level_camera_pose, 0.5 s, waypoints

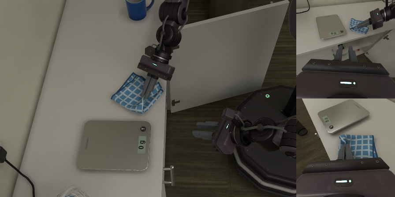R -88 970 651, -42 61 -67, -85 -1 52, 2. L 73 889 466, -73 56 39, 47 0 88, 19. Camera 1734, -7 84 55, 100 8 0
R478743413458561433415499552002 L518722367427556539547500588019

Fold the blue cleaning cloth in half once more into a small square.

R479744412458561433416500553000 L521719360427558536545500589023
